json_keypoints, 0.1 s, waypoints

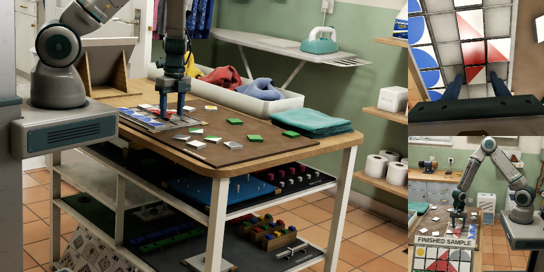R 471 -29 38, 0 0 -100, 99 -13 0, 57. Base. Camera -800 -1265 523, 72 62 -30, 67 -74 8
{"arm": {"points": [470.7, -28.8, 158.2, 433.0, -24.1, 38.0, 509.4, -34.0, 38.4]}, "base": [0.0, 0.0, 0.000]}

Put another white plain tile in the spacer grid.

{"arm": {"points": [440.1, -83.7, 198.2, 406.6, -65.0, 78.1, 473.5, -103.2, 78.2]}, "base": [0.3, 0.0, 0.000]}
